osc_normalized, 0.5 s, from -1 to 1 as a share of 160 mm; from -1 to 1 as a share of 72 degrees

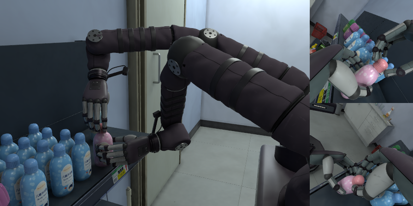R 658 6 1056, 0 1 -100, -48 88 1, 26, tips 15 19 140, 21 61 140, 3 60 142, -12 59 136, -27 60 121. L 658 8 995, 99 10 -11, 10 -99 0, 45, tips 15 -10 140, 21 -70 141, 4 -70 140, -13 -70 136, -27 -67 121. Camera 198 658 1353, 38 -89 -27, -92 -40 0

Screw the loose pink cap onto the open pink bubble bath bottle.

[0.002, 0.004, 0.001, 0.001, 0.001, -0.093, 0.84, 0.006, 0.091, -0.018, -0.005, -0.040, -0.016, 0.006, -0.010, -0.007, 0.000, -0.020, 0.000, 0.000, -0.006, -0.006, 0.000, -0.001, 0.000, 0.000, 0.000, 0.000, 0.48, 0.000, 0.000, 0.000, 0.000, 0.000, 0.000, 0.000, 0.000, 0.000, 0.000, 0.000, 0.000, 0.000, 0.000, 0.000]
